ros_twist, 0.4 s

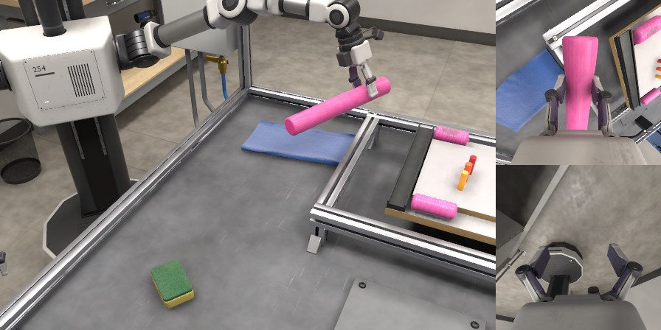R 679 -247 -26, 0 0 -100, 0 -100 0, 96. L 571 783 204, 28 25 -93, 92 22 33, 42. Camera 1559 158 824, -77 22 -60, 30 95 -4

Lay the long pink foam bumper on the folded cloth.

right_twist: {linear: {x: 0.000, y: 0.000, z: 0.000}, angular: {x: 0.00, y: 0.00, z: 0.00}}
right_gripper: {position: 0.096}
left_twist: {linear: {x: -0.053, y: -0.067, z: -0.046}, angular: {x: -0.11, y: 0.45, z: -0.51}}
left_gripper: {position: 0.033}
